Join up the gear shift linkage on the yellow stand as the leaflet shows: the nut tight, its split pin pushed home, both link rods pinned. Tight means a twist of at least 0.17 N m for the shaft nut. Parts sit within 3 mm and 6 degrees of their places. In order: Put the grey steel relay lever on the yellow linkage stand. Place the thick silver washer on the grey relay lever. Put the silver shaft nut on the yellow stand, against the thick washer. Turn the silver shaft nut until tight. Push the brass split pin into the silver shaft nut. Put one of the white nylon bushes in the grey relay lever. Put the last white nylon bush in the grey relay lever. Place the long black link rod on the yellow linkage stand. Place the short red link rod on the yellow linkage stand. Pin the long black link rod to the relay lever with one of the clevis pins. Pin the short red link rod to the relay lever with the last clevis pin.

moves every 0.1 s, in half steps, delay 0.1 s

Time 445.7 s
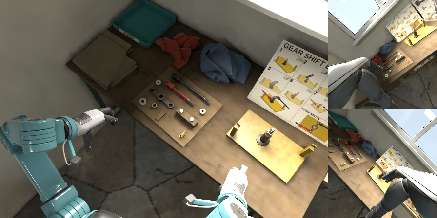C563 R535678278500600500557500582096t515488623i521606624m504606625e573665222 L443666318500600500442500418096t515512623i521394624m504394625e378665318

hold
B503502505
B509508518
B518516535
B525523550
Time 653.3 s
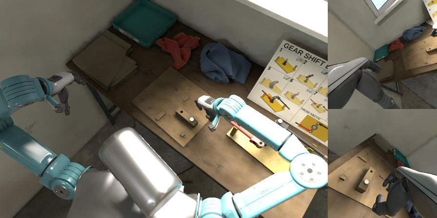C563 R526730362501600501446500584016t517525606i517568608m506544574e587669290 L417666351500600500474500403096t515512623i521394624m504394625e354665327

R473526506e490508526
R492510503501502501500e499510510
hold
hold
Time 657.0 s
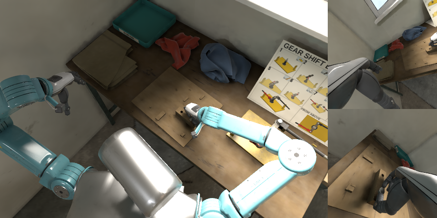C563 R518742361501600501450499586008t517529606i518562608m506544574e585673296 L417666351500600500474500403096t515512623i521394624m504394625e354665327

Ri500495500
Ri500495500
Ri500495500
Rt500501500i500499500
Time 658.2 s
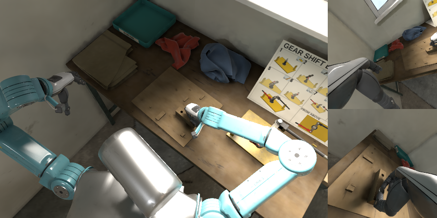C563 R518742361501600501450499586005t518531607i518558608m507544569e585673296 L417666351500600500474500403096t515512623i521394624m504394625e354665327

R500484500m500500497
R500468500
R505456497
R512452492500496500500i503488493m500500497
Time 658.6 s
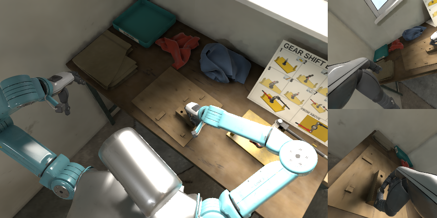C563 R518738360501600501450499586005t518531607i518559609m507544566e586671294 L417666351500600500474500403096t515512623i521394624m504394625e354665327

R530452484500488500500
R551456473499480499500
R573456463499474499500
R589458456500468500500e543538418
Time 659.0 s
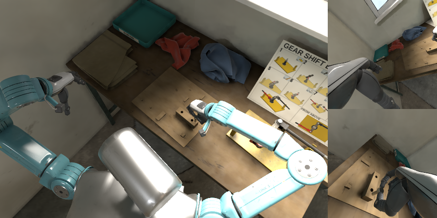C563 R526728356501600501441500581005t518532607i523558609m507544563e592674283 L417666351500600500474500403096t515512623i521394624m504394625e354665327

R599458451500464500500e538540418
R599458449499462501500e528538429
R597458447497462500500
R599460449499462499500
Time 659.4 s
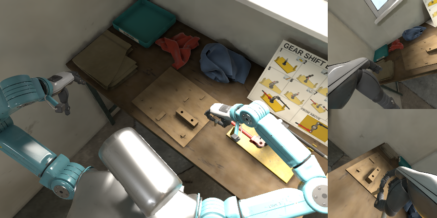C563 R545719346500600502423499564004t517532607i523559609m507544563e599682268 L417666351500600500474500403096t515512623i521394624m504394625e354664327

R598466450499462499500
R596474449499464499500
R596484446499464499500
R596496443497464497500
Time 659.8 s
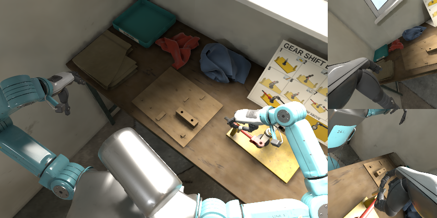C563 R565713335500600502409499541004t517532607i523559609m507544563e600687260 L417666351500600500474500403096t515512623i521394624m504394625e354664327

R581506451497468497500t502506496i498487493m500501500
R562512464499474499500
R536510481499484499500
hold
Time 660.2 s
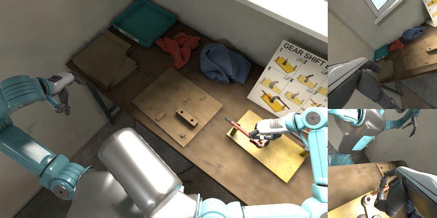C563 R580714326499600502402499522005t518532607i524558609m507545563e601689258 L417666351500600500474500403096t515512623i521394624m504394625e354664327

hold
hold
hold
hold
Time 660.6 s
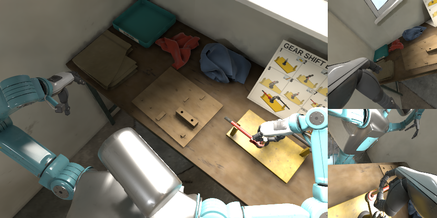C563 R581714326500600502402499520005t518532607i524558609m507545563e601689258 L417666351500600500474500403096t515512623i521394624m504394625e354664327

hold
R500502500504500501500t502507495i497487491
R501504501509500502500
R500506503511500502500
R499504504511500502500
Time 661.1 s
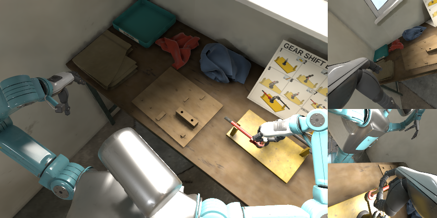C563 R581715326499600507402497520005t519531607i525558609m507545563e601690256 L417666351500600500474500403096t515512623i521394624m504394625e354664327

R500502503509500502500
hold
hold
hold
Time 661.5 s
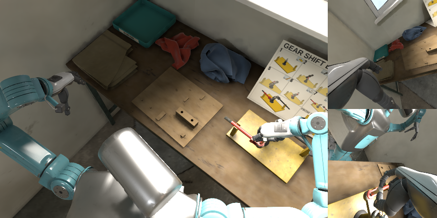C563 R581715327498599510402496520005t519531607i525558609m507545563e601691255 L417666351500600500474500403096t515512623i521394624m504394625e354664327

hold
Rt503507495
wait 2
R499500501503500500500
R497502500506500500500
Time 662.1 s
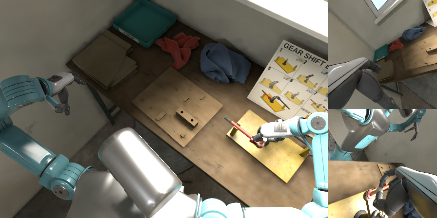C563 R581715327498599510402496520005t521531607i525558609m507545563e601691255 L417666351500600500474500403096t515512623i521394624m504394625e354664327

R499504499507500501500
R499504499
R500504500503500500500
R499504501
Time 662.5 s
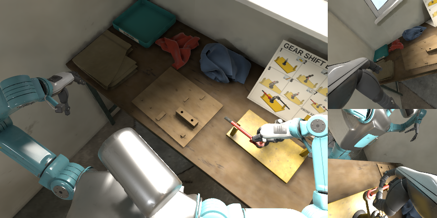C563 R580716327497599514402495520005t521531607i525558609m507545563e601692253 L417666351500600500474500403096t515512623i521394624m504394625e354664327

R500504500
R500504500
R501504501
R501504501
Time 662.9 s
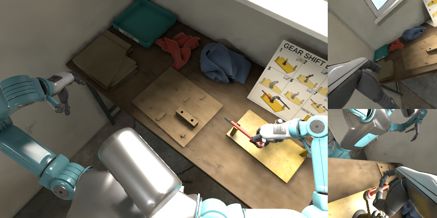C563 R580716327498599515402495520005t521531607i525558609m507545563e601693253 L417666351500600500474500403096t515512623i521394624m504394625e354664327

R500504500
R497504500
R499506501
R500506500
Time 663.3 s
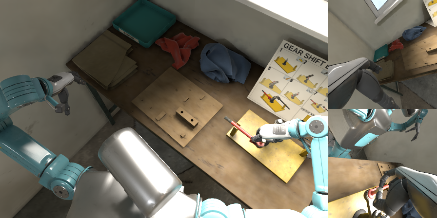C563 R580717327498599515402495520005t521531607i525558609m507545563e601693253 L417666351500600500474500403096t515512623i521394624m504394625e354664327

R500506500
R500508500
R500500500
hold
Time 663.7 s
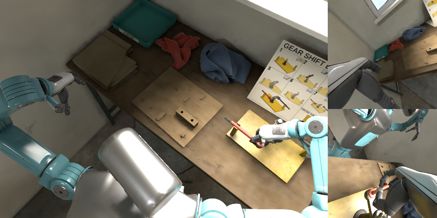C563 R580718327498599515402495520005t521531607i525558609m507545563e601693253 L417666351500600500474500403096t515512623i521394624m504394625e354664327

hold
hold
hold
hold
hold
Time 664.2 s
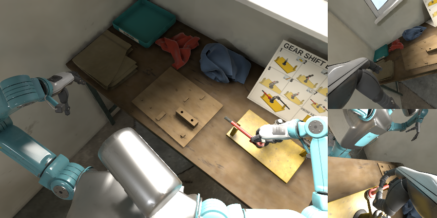C563 R580718327498599515402495520005t521531607i525558609m507545563e601693253 L417666351500600500474500403096t515512623i521394624m504394625e354664327

hold
R500502500
hold
R499504501
R500504500
R500500500
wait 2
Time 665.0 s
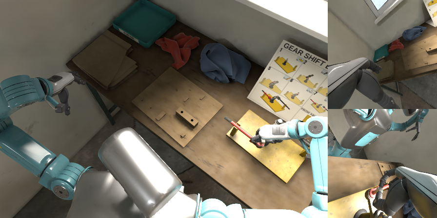C563 R581718327498599515402495520005t521531607i525558609m507545563e601693253 L417666351500600500474500403096t515512623i521394624m504394625e354664327

hold
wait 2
R500496500
R500492500
R500488500
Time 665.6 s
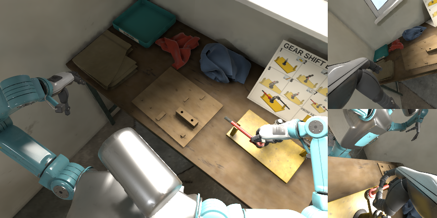C563 R581717327498599515402495520005t521531607i525558609m507545563e601693253 L417666351500600500474500403096t515512623i521394624m504394625e354664327

R501488501
R499490501
R499490501
R499488501
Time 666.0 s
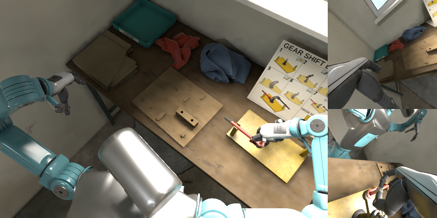C563 R580715328498599515402495520005t521531607i525558609m507545563e601692254 L417666351500600500474500403096t515512623i521394624m504394625e354664327

R500488500
R500492500
hold
hold
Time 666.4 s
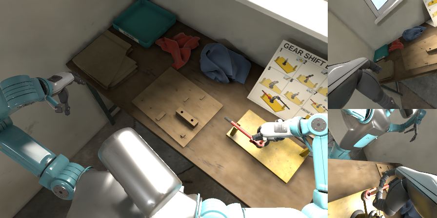C563 R580714328498599515402495520005t521531607i525558609m507545563e601692254 L417666351500600500474500403096t515512623i521394624m504394625e354664327

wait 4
R501500499497512500500
R503500500494526500500
R504500501492538501500
R504500501490548502500
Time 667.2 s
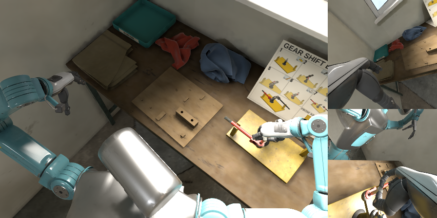C563 R581714328499599512405495531005t521531607i525558609m507545563e601693252 L417666351500600500474500403096t515512623i521394624m504394625e354664327

R506500502489554504500
R504500501487552502500
R504500501490542502500
R504500501493532502500
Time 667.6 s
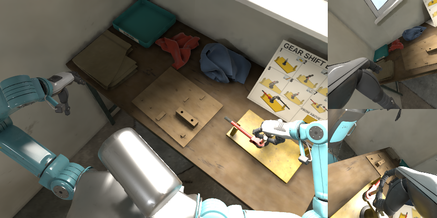C563 R582714328501600504423498563005t521531607i525558609m507545563e601695249 L417666351500600500474500403096t515512623i521394624m504394625e354664327

R503500500497518500500
hold
hold
R500500500500500500500
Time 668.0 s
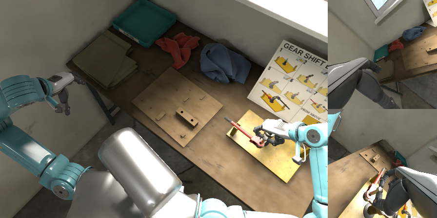C563 R582714328501600502430499572005t521531607i525558609m507545563e601695248 L417666351500600500474500403096t515512623i521394624m504394625e354664327

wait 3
R499500499503500500500
R497500497508500497500
R496502496512500495500
R496504496515500495500
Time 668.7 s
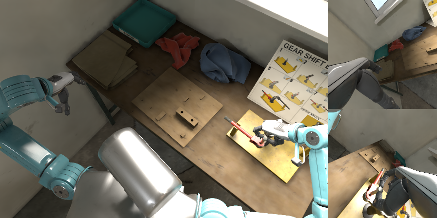C563 R582714327503600506430497572005t521531607i525558609m507545563e600697245 L417666351500600500474500403096t515512623i521394624m504394625e354664327

R498506496514500496500
R498506496511500496500
R499506499
R500506500
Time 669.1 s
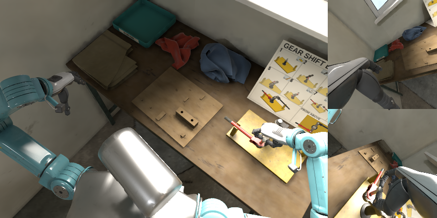C563 R582715327505599514430493571005t521531607i525558609m507545563e599699241 L417666351500600500474500403096t515512623i521394624m504394625e354664327

R500506503
hold
R500504500
hold
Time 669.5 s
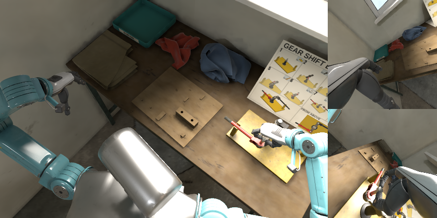C563 R582716327505599514430493571005t521531607i525558609m507545563e599699241 L417666351500600500474500403096t515512623i521394624m504394625e354664327

R500504500
R500504500
hold
hold
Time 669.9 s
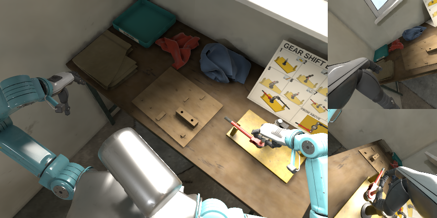C563 R582717327505599514430494571005t521531607i525558609m507545563e599699241 L417666351500600500474500403096t515512623i521394624m504394625e354664327

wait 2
R500500500
R501500499
R501502499
hold
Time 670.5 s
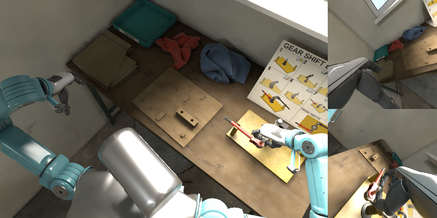C563 R582717327505599514430493571005t521531607i525558609m507545563e599699241 L417666351500600500474500403096t515512623i521394624m504394625e354664327

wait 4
R500502500
R500504500
R500506500
R500508500
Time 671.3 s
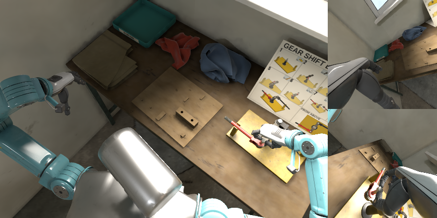C563 R582718327505599514430493571005t521531607i525558609m507545563e599700240 L417666351500600500474500403096t515512623i521394624m504394625e354664327

R500508500
R500510500
R501510499
R501512499
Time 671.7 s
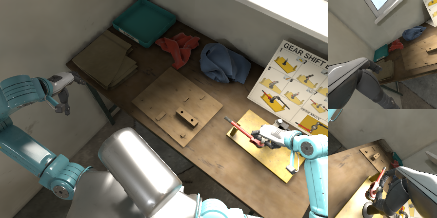C563 R582720327505599514430494571005t521531607i525558609m507545563e599700240 L417666351500600500474500403096t515512623i521394624m504394625e354664327

R501512499
R500510500
R500510500
R500510500
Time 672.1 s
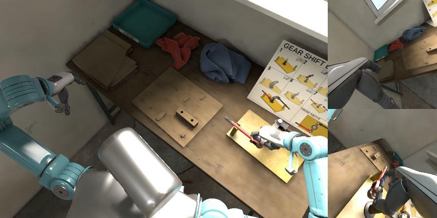C563 R582722327505599514430493571005t521531607i525558609m507545563e599701239 L417666351500600500474500403096t515512623i521394624m504394625e354664327

R500512500
R500512500
R500508500
R500504500
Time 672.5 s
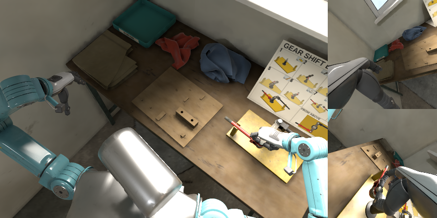C563 R582724327505599514430493571005t521531607i525558609m507545563e599701238 L417666351500600500474500403096t515512623i521394624m504394625e354664327

hold
R500500500
hold
hold
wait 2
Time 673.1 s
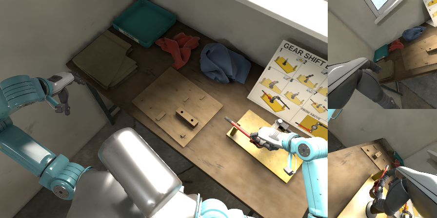C563 R582724327505599514430493571005t521531607i525558609m507545563e599701239 L417666351500600500474500403096t515512623i521394624m504394625e354664327

hold
Rt501507496
R500502500t500503498i496493496
Rt500499500i500499500
Ri501501500
Rt500498500i502501500
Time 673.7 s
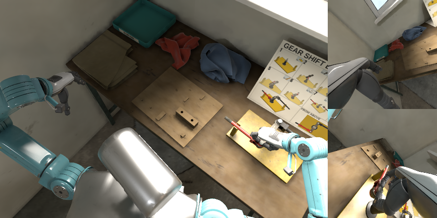C563 R582724327505599514430493571006t521531607i524559609m507545563e599701238 L417666351500600500474500403096t515512623i521394624m504394625e354664327

Rt500497500i501503500
Rt500496500i501505500m500500501
Rt497491501i498513500m500499505
Rt496492501i494513499m500498507
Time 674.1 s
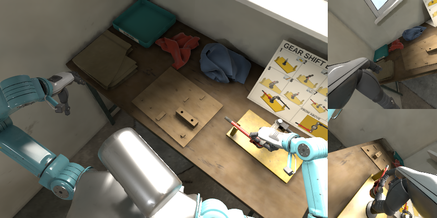C563 R582724327505599514430494571013t521526607i525564609m507544564e599701238 L417666351500600500474500403096t515512623i521394624m504394625e354664327

Rt496497499i491510498m500498508
Rt498502498i493503498m500500506
Rt499503499i497498500m500501504
Ri500497500
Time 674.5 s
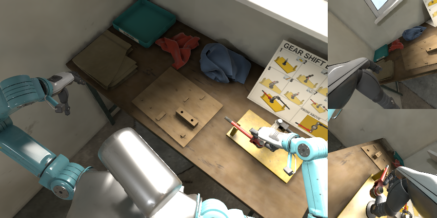C563 R582724327505599514430494571019t517523606i517572607m507543573e599701238 L417666351500600500474500403096t515512623i521394624m504394625e354664327

R500488500t500501500m500500502
R500470500i500498500
R501450501493500502500
R500436503485500505500
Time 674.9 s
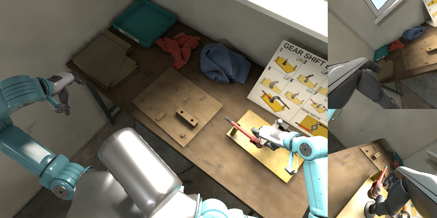C563 R582719327505599513430494571017t517524606i517570608m507543574e599699241 L417666351500600500474500403096t515512623i521394624m504394625e354664327

R499424504481500507500
R499414504483500507500
R499418501489500504500
R499432501
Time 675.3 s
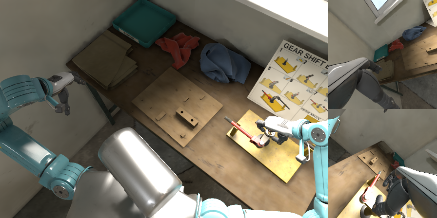C563 R582702327500600502430499572017t517524606i517569608m507543574e601692252 L417666351500600500474500403096t515512623i521394624m504394625e354664327

R499458501
R499482501
hold
R500500500
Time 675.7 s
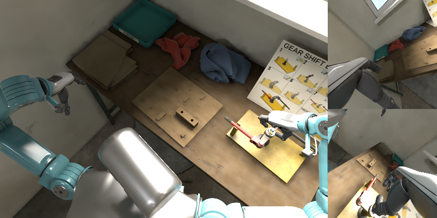C563 R582697327500600501430500572017t517524606i517569608m507543574e601689254 L417666351500600500474500403096t515512623i521394624m504394625e354664327

hold
hold
hold
hold
